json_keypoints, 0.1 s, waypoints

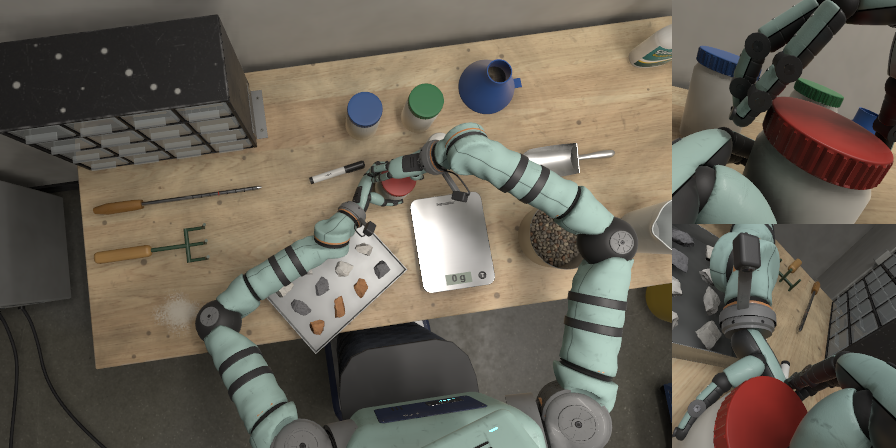R 557 -31 109, 0 1 -100, 13 99 1, 81, tips 13 -11 103, 18 89 104, 3 89 106. L 553 -35 47, 5 -92 -39, -100 -5 0, 74, tips 13 0 104, 18 -90 104, 4 -83 105. Camera 384 138 1047, 10 -3 -99, -14 -99 1
{"right": {"points": [556.8, -31.9, 228.8, 550.3, -81.1, 108.5, 563.8, 18.5, 109.1], "thumb": [12.6, -10.9, 103.1], "index": [17.6, 89.0, 104.2], "middle": [3.1, 89.0, 105.7]}, "left": {"points": [547.0, 75.5, 94.4, 506.4, -37.3, 47.3, 599.9, -32.2, 47.5], "thumb": [12.9, -0.3, 104.0], "index": [17.9, -90.3, 103.8], "middle": [3.8, -82.7, 105.3]}}

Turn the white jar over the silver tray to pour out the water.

{"right": {"points": [557.3, -31.0, 228.7, 539.6, -78.5, 108.9, 574.8, 15.7, 108.6], "thumb": [12.8, -10.6, 103.1], "index": [18.5, 89.8, 104.3], "middle": [3.2, 89.2, 105.7]}, "left": {"points": [546.9, 75.1, 93.8, 513.9, -37.4, 47.0, 592.4, -33.1, 47.3], "thumb": [14.8, -43.6, 94.9], "index": [17.1, -73.9, 108.5], "middle": [3.9, -68.0, 104.6]}}
